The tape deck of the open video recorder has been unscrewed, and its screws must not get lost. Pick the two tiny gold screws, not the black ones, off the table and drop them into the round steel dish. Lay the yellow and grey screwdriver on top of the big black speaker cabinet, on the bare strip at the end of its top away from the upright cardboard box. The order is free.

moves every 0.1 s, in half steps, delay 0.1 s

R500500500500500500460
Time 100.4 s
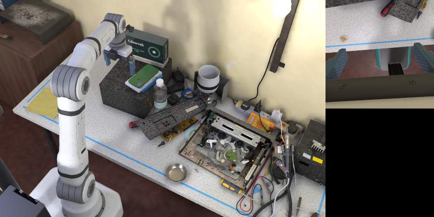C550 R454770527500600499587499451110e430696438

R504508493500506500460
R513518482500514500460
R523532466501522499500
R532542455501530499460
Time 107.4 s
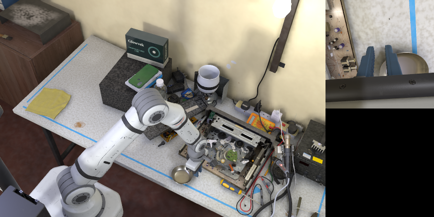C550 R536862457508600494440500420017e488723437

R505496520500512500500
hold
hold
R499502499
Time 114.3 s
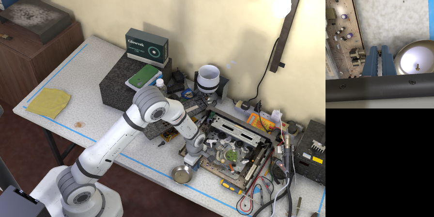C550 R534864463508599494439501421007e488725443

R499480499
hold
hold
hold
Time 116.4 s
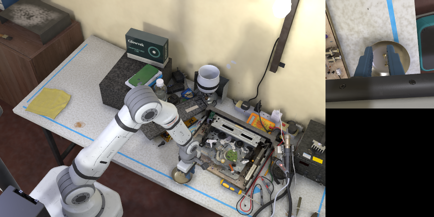C550 R529857450509600497439503420027e484717433

R601494466521496488500
R601494466521494488500
R598494466520494489500
R588496470519496490500
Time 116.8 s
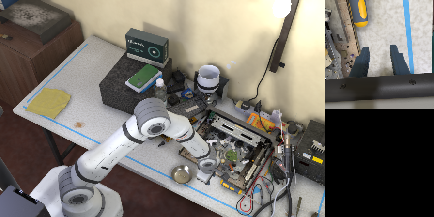C550 R553856443517597515443522421034e494722420

R568496478516498493500
R545496486511498494500
R521498493
hold
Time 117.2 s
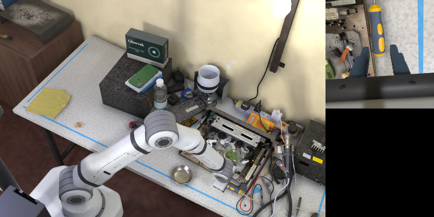C550 R566855439520595525446532422034e498726416

hold
hold
hold
R504518507
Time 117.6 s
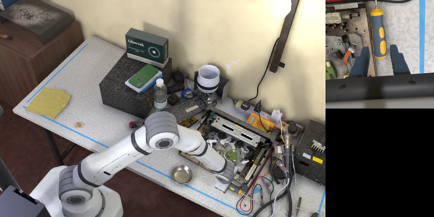C550 R566855439521594525446533423034e498726415

R507534513499502499500
R508542514499504499500
R508536511
R507530507
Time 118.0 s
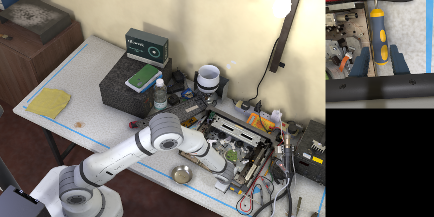C550 R568862441522595524445532423034e501730417

R507524507
R503514506
hold
hold
